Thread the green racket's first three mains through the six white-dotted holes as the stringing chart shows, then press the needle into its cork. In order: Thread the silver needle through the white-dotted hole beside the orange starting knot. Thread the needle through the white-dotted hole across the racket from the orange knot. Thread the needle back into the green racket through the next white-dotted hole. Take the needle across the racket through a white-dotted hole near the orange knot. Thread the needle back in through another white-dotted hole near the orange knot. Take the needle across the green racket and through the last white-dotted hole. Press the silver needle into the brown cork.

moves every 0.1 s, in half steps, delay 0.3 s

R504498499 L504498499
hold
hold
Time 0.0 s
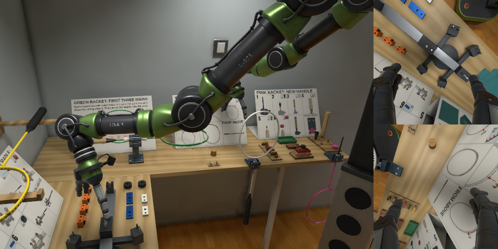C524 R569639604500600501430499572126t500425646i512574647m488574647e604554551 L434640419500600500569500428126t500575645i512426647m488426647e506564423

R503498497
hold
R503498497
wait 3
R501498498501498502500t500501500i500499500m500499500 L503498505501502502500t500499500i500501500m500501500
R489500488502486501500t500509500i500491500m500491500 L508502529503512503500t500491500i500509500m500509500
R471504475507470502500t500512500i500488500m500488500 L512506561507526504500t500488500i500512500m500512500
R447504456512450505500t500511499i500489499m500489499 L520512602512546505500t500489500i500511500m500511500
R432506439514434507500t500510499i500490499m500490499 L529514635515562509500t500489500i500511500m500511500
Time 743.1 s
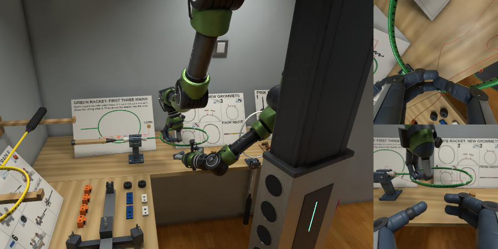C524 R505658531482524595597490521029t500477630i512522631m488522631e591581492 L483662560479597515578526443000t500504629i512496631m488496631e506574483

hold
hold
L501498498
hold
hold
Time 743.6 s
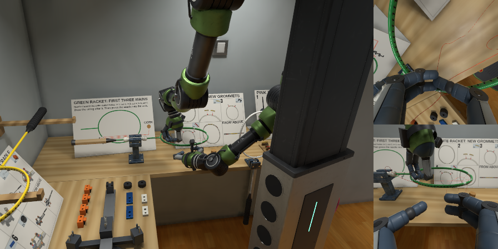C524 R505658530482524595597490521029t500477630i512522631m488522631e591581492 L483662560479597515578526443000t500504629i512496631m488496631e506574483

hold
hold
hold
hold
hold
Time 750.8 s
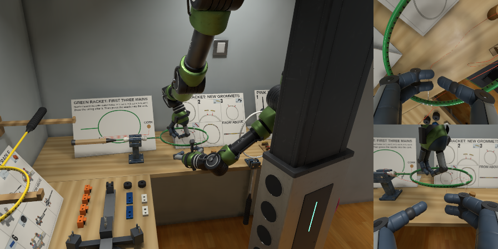C524 R505658531482524595597490521029t500477630i512522631m488522631e591581492 L493660568489599507581513443005t500511630i512489631m488489631e504566497

hold
hold
hold
hold
hold
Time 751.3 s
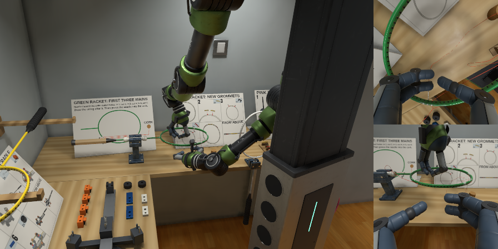C524 R505658530482524595597490521029t500477630i512522631m488522631e591581492 L493660568489599507581513443005t500512630i512489631m488489631e504566497

hold
hold
hold
hold
hold
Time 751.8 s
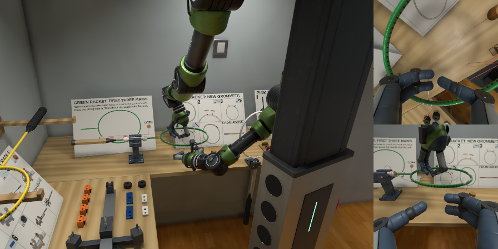C524 R505658530482524595597490521029t500477630i512522631m488522631e591581492 L493660568489599507581513443005t500511630i512489631m488489631e504566497

hold
hold
hold
hold
hold
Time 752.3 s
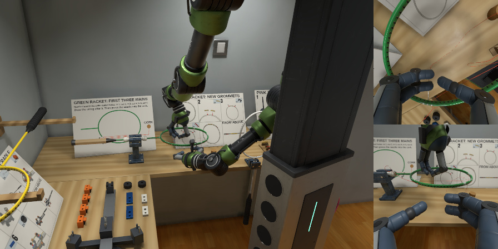C524 R505658530482524595597490521029t500477630i512522631m488522631e591581492 L493660568489599507581513443005t500512630i512489631m488489631e504566497

hold
hold
hold
hold
hold
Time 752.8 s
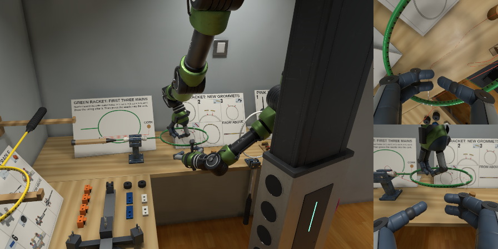C524 R505658530482524595597490521029t500477630i512522631m488522631e591581492 L493660568489599507581513443005t500511630i512489631m488489631e504566497

hold
hold
hold
hold
hold
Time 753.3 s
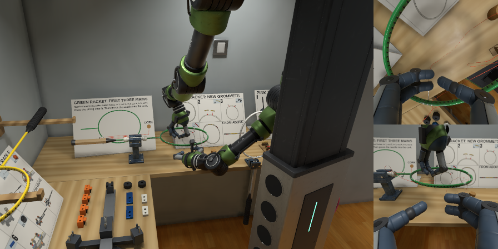C524 R505658530482524595597490521029t500477630i512522631m488522631e591581492 L493660568489599507581513443005t500511630i512489631m488489631e504566497

hold
hold
hold
hold
hold
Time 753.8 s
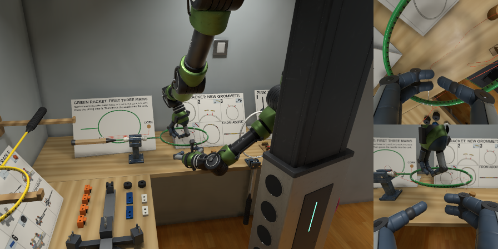C524 R505658530482524595597490521029t500477630i512522631m488522631e591581492 L493660568489599507581513443005t500512630i512489631m488489631e504566497

hold
hold
hold
hold
hold
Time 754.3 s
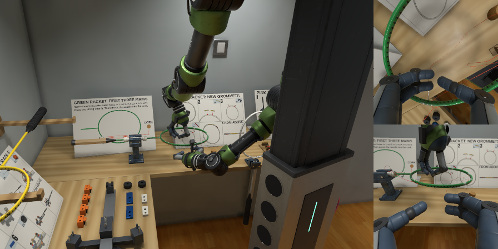C524 R505658530482524595597490521029t500477630i512522631m488522631e591581492 L493660568489599507581513443005t500511630i512489631m488489631e504566497

hold
hold
hold
hold
hold
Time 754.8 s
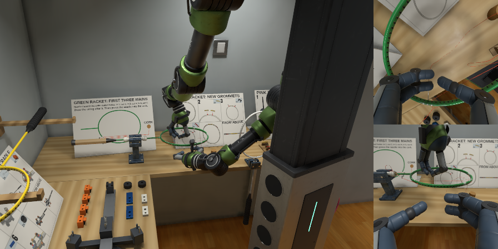C524 R505658530482524595597490521029t500477630i512522631m488522631e591581492 L493660568489599507581513443005t500512630i512489631m488489631e504566497

hold
hold
hold
hold
hold
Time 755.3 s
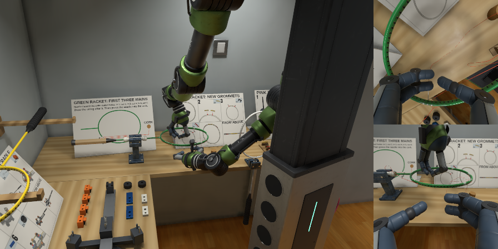C524 R505658530482524595597490521029t500477630i512522631m488522631e591581492 L493660568489599507581513443005t500511630i512489631m488489631e504566497

L501506498
L499512496
L499518496
L499518496
L499516496
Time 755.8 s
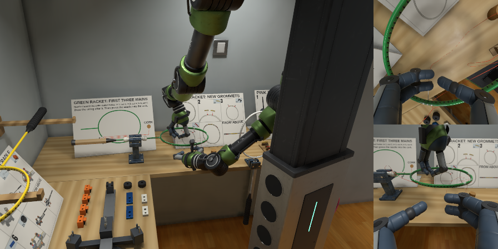C524 R505658530482524595597490521029t500477630i512522631m488522631e591581492 L493661568489599507581513443005t500511630i512489631m488489631e504566498

L501514496
hold
L501504496
hold
hold
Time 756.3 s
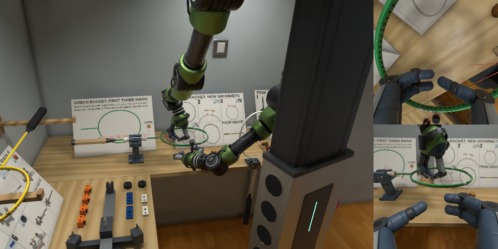C524 R505658531482524595597490521029t500477630i512522631m488522631e591581492 L492664568489599507581513443005t500511630i512489631m488489631e503563500

hold
hold
hold
hold
hold
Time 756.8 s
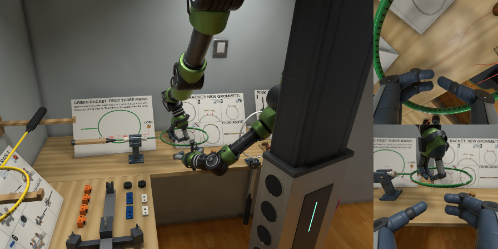C524 R505658530482524595597490521029t500477630i512522631m488522631e591581492 L492665567489599507581513443005t500511630i512489631m488489631e503563500

hold
hold
hold
hold
hold
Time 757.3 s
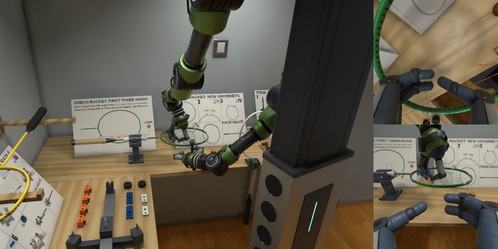C524 R505658530482524595597490521029t500477630i512522631m488522631e591581492 L492665567489599507581513443005t500511630i512489631m488489631e503563500

hold
hold
hold
hold
hold
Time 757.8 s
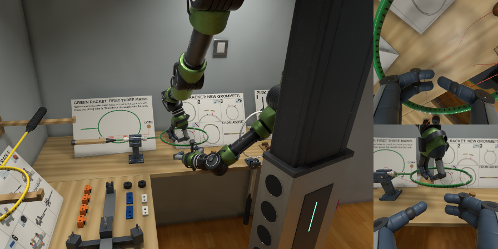C524 R505658530482524595597490521029t500477630i512522631m488522631e591581492 L492665567489599507581513443005t500512630i512489631m488489631e503563500

hold
hold
hold
hold
hold
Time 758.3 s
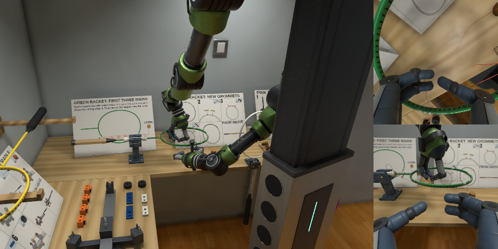C524 R505658530482524595597490521029t500477630i512522631m488522631e591581492 L492665567489599507581513443005t500511630i512489631m488489631e503563500

hold
hold
hold
hold
hold
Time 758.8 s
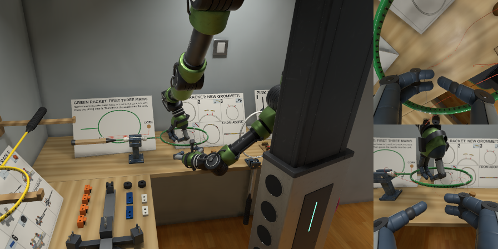C524 R505658530482524595597490521029t500477630i512522631m488522631e591581492 L492665567489599507581513443005t500512630i512489631m488489631e503563500

hold
hold
hold
hold
hold
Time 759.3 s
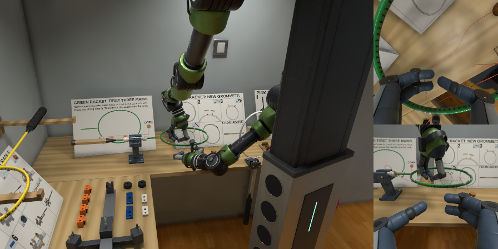C524 R505658530482524595597490521029t500477630i512522631m488522631e591581492 L492665567489599507581513443005t500511630i512489631m488489631e503563500

hold
hold
hold
hold
hold
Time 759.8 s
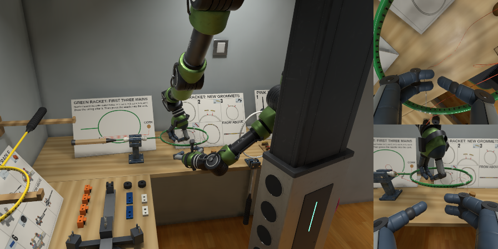C524 R505658530482524595597490521029t500477630i512522631m488522631e591581492 L492665567489599507581513443005t500512630i512489631m488489631e503563500

hold
hold
hold
hold
hold
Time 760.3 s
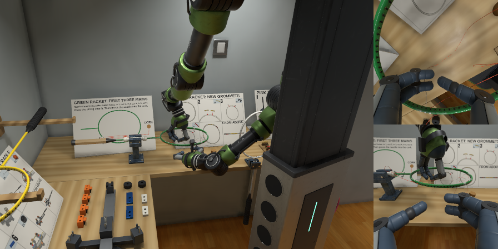C524 R505658530482524595597490521029t500477630i512522631m488522631e591581492 L492665567489599507581513443005t500511630i512489631m488489631e503563500

hold
hold
hold
hold
hold
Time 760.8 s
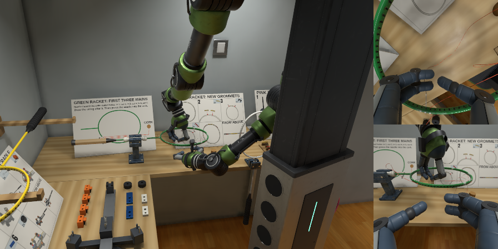C524 R505658530482524595597490521029t500477630i512522631m488522631e591581492 L492665567489599507581513443005t500512630i512489631m488489631e503563500

hold
hold
hold
hold
hold
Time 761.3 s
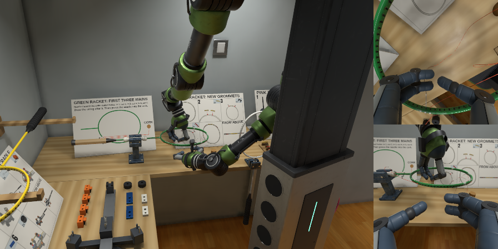C524 R505658530482524595597490521029t500477630i512522631m488522631e591581492 L492665567489599507581513443005t500512630i512489631m488489631e503563500

hold
hold
hold
L501498498
L498498494
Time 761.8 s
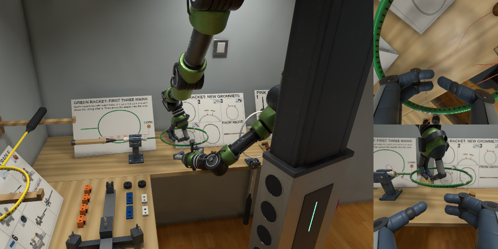C524 R505658530482524595597490521029t500477630i512522631m488522631e591581492 L492665567489599507581513443005t500511630i512489631m488489631e503563500

L496498493
L496498491
L496498491
L497498488
L497496488
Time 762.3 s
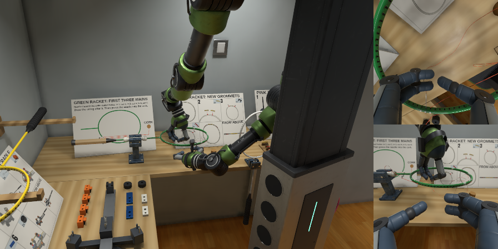C524 R505658531482524595597490521029t500477630i512522631m488522631e591581492 L492665567489599507581513443005t500512630i512489631m488489631e503564500

L496496486
L495494489
L495496489
L495496489
L495496489
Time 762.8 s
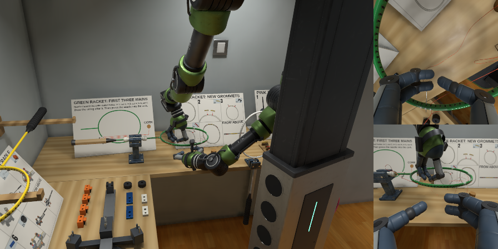C524 R505658530482524595597490521029t500477630i512522631m488522631e591581492 L491665566489599507581513443005t500512630i512489631m488489631e503566497

L496498486
L496498486
L496498486
L496498486
L495498489
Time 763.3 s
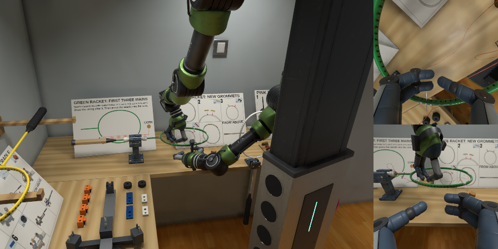C524 R505658530482524595597490521029t500477630i512522631m488522631e591581492 L490664563489599507581513443005t500511630i512489631m488489631e503568494

L495498487
L495498487
L495498487
L495498489
L496498491
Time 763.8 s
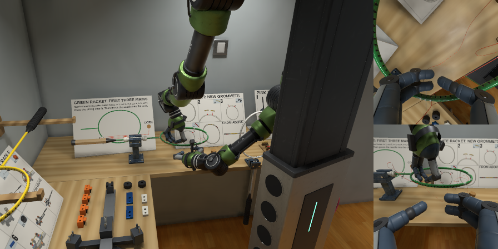C524 R505658530482524595597490521029t500477630i512522631m488522631e591581492 L489664561489599507581513443005t500511630i512489631m488489631e503569492

L496498493
L496498493
L498498492
hold
hold
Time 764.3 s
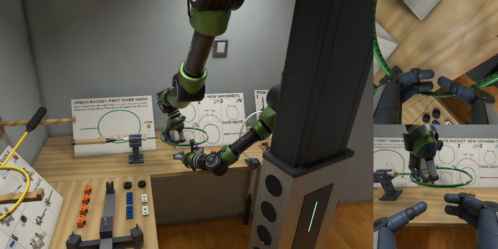C524 R505658530482524595597490521029t500477630i512522631m488522631e591581492 L487664560489599507581513443005t500511630i512489631m488489631e503571490

hold
hold
hold
hold
hold
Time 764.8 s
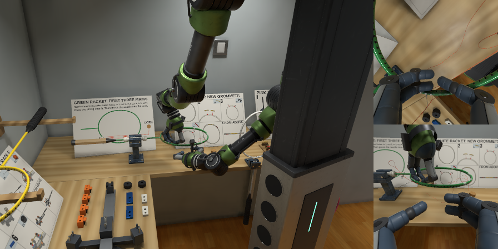C524 R505658531482524595597490521029t500477630i512522631m488522631e591581492 L487664559489599507581513443005t500511630i512489631m488489631e503571489

hold
hold
hold
hold
hold
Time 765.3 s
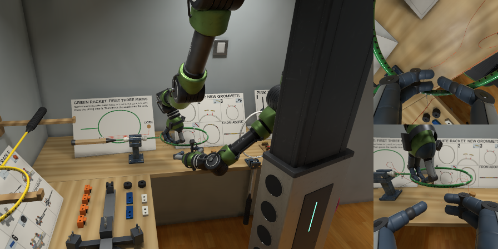C524 R505658531482524595597490521029t500477630i512522631m488522631e591581492 L487664559489599507581513443005t500511630i512489631m488489631e503571489

hold
hold
hold
hold
hold
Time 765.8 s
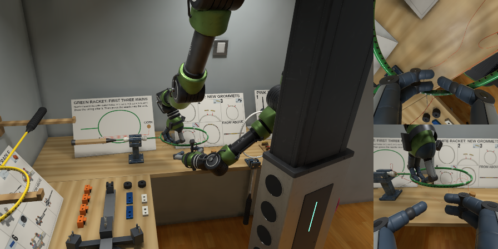C524 R505658530482524595597490521029t500477630i512522631m488522631e591581492 L487664559489599507581513443005t500511630i512489631m488489631e503571489

hold
hold
hold
hold
hold
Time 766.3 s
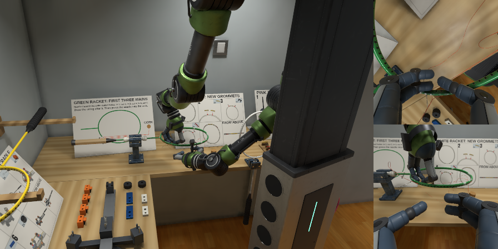C524 R505658530482524595597490521029t500477630i512522631m488522631e591581492 L487664559489599507581513443005t500511630i512489631m488489631e503571489

hold
hold
hold
hold
hold
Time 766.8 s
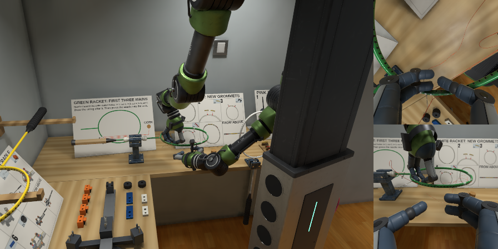C524 R505658530482524595597490521029t500477630i512522631m488522631e591581492 L487664559489599507581513443005t500511630i512489631m488489631e503571489

hold
hold
hold
hold
hold
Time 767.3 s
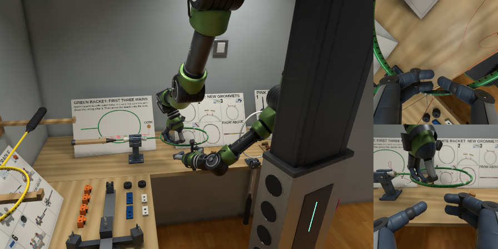C524 R505658530482524595597490521029t500477630i512522631m488522631e591581492 L487664559489599507581513443005t500511630i512489631m488489631e503571489

hold
hold
hold
hold
hold
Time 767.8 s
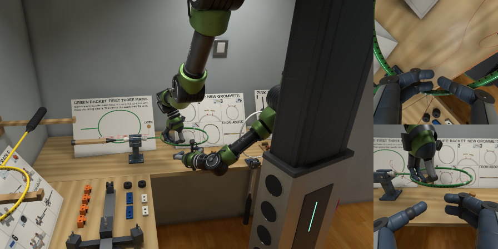C524 R505658530482524595597490521029t500477630i512522631m488522631e591581492 L487664559489599507581513443005t500511630i512489631m488489631e503571489

hold
hold
hold
hold
hold
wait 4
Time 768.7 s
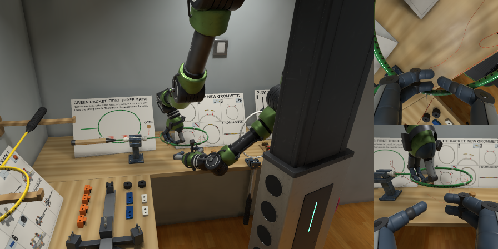C524 R505658530482524595597490521029t500477630i512522631m488522631e591581492 L487664559489599507581513443005t500511630i512489631m488489631e503571489

hold
hold
hold
hold
hold
